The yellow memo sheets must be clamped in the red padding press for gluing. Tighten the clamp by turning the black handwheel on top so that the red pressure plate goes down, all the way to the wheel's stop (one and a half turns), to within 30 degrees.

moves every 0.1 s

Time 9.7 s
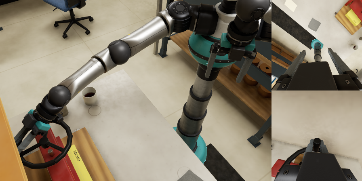C550 R400678337434550444436501577021e485646421 L568632373500600500402500522080e632590382

R485501539500506500500
R494501541500506500500
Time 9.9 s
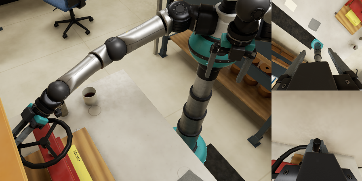C550 R397678344431550447439500579022e480648429 L568632373500600500402500522080e632590382

R504501542500505499500
R514501541
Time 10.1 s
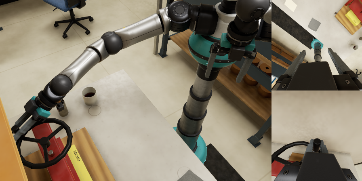C550 R398678353430550450442501582022e476649440 L568632373500600500402500522080e632590382

R522501539501502500500
R530501533500500500500
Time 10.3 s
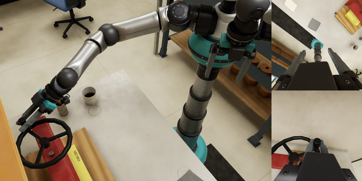C550 R402678361429550451443500582021e473647452 L567632373500600500402500522080e632590382

R536501526
R540501518501498499500
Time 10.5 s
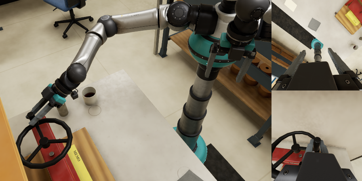C550 R409678366429549450443500582022e472644461 L568632373500600500402500522080e632590382

R542501510501496499500
R542501500501495499500
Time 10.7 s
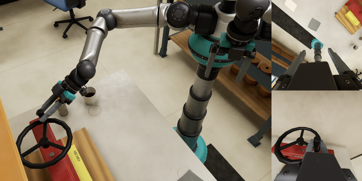C550 R418678369430550449441500581022e472640466 L567632373500600500402500522080e632590382

R542501491500494499500
R539501482500493499500
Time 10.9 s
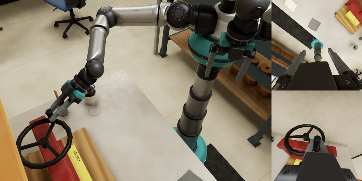C550 R426678368431550447439500579022e472639467 L568632373500600500402500522080e632590382

R536501474500492499500
R530501469500492500500
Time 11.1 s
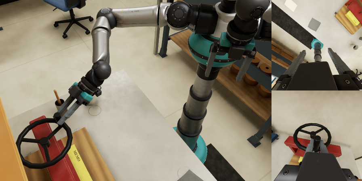C550 R433678364434551444435500576022e472641465 L568632373500600500402500522080e632590382

R524500466500493500500
R516500462500493500500
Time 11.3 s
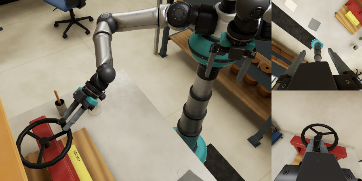C550 R438678357437551441432500573021e473645460 L568632373500600500402500522080e632590382

R507500459500493500500
R498500458500494500500
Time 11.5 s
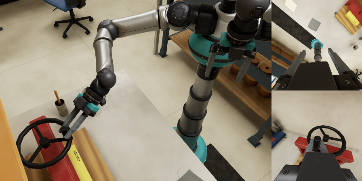C550 R440678349440551438429500570021e474649454 L568632373500600500402500522080e632590382

R489500459500496500500
R479500462
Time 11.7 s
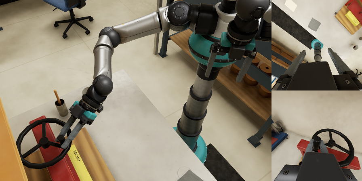C550 R438678340442551437427500568022e475652446 L568632373500600500402500522080e632590382

R472500466
R465499473
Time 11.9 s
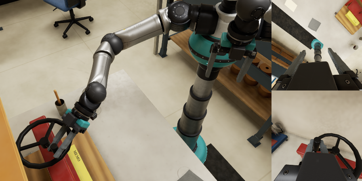C550 R433678333442551436426500567022e478653438 L568632373500600500402500522080e632590383

R461499481499501501500
R459499490499503501500
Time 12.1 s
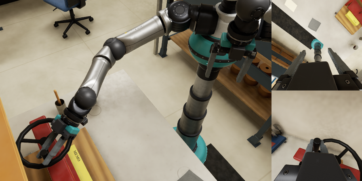C550 R425678327442551436426500567022e481652430 L568632373500600500402500522080e632590383

R458499499500505500500
R460499508500506500500
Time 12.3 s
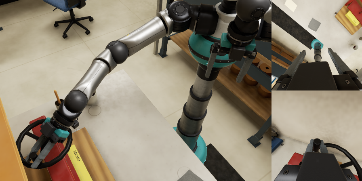C550 R417678326441551438428501569021e484650424 L568632373500600500402500522080e632590383

R463500514500506500500
R469500519500505500500
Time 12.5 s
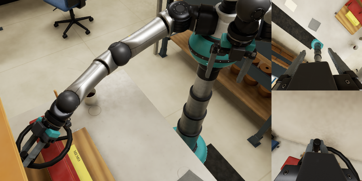C550 R410678328438551440430501572022e486647419 L568632372500600500402500522080e632590382

R475499521500505500500
R480500521500505500500
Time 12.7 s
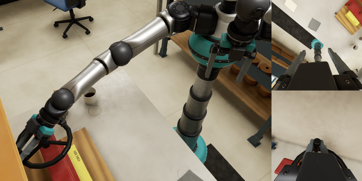C550 R405678331437551442432501574022e487646418 L568632372500600500402500522080e632590382

R484500519500504500500
R488500515
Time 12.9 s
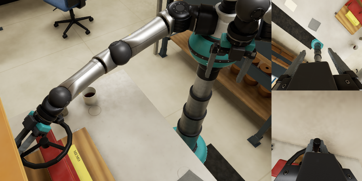C550 R402678335435551444435500576022e486645419 L568632373500600500402500522080e632590382

R491500511500502500500
hold
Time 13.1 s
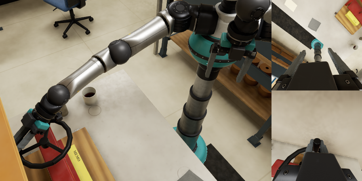C550 R400678336435551444435500576022e486645419 L568632373500600500402500522080e632590382

R496500505
hold
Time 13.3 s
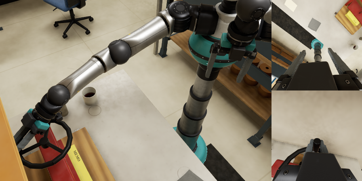C550 R400678336434551444435500576022e485645420 L568632373500600500402500522080e632590382

hold
R499500501500500500500
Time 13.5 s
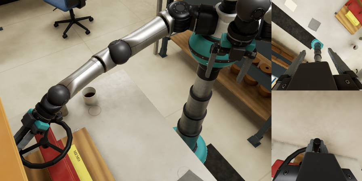C550 R400678336434551444435500576022e485646420 L568632373500600500402500522080e632590382

hold
hold
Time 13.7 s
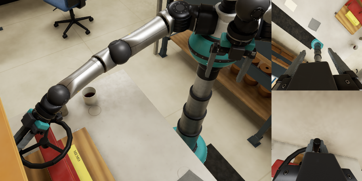C550 R400678336435551444435500576022e486645419 L568632373500600500402500522080e632590382

hold
R500500500
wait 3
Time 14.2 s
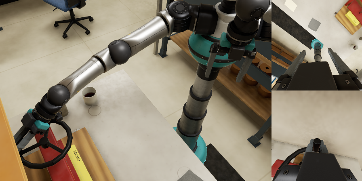C550 R400678336434551444435500576022e486645419 L568632373500600500402500522080e632590382

R500500500500500500515
hold
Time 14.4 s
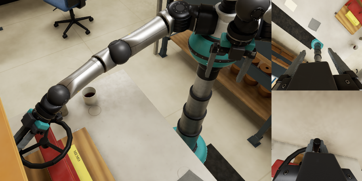C550 R400678336434551444435500576025e486645419 L568632373500600500402500522080e632590382

hold
hold
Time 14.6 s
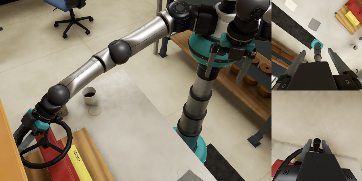C550 R400678336434551444435500576037e486645419 L568632373500600500402500522080e632590382

R501499500500500500540
R505495505500500500540
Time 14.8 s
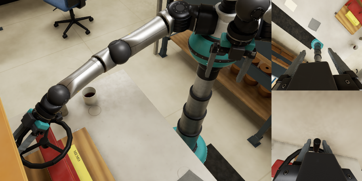C550 R400678336434551444435501576045e485646420 L568632373500600500402500522080e632590382

R510492510500500500535
R516488515
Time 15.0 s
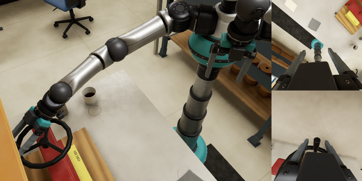C550 R402676338434551444435500576063e481647427 L568632373500600500402500522080e632590382

R522485518
R527481521
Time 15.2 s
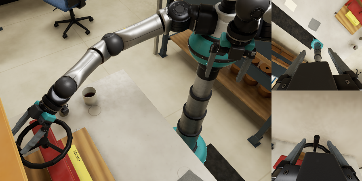C550 R407673342434550444436500576080e477648436 L568632373500600500402500522080e632590382

R531477525
R532475527
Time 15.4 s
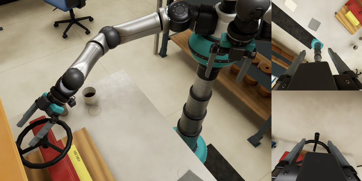C550 R414668348434550444436500576080e474646445 L568632373500600500402500522080e632590382

R529478524
R522483518
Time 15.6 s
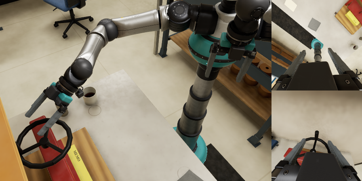C550 R420663353434550444435500576080e473643453 L568632373500600500402500522080e632590382

R511492509
hold
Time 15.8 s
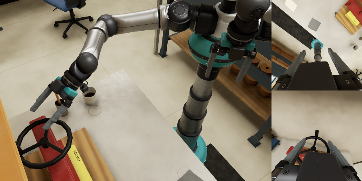C550 R423661356434550444435500576080e472642455 L568632373500600500402500522080e632590382

R499500499500500500500
hold
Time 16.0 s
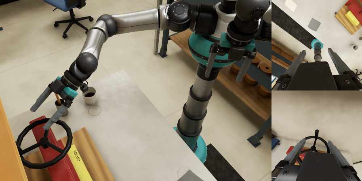C550 R423661356434550444435500576080e472642455 L568632373500600500402500522080e632590382

hold
hold
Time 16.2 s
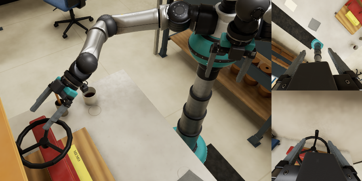C550 R423661355434550444435500576080e472642455 L568632373500600500402500522080e632590382

R500500500
hold
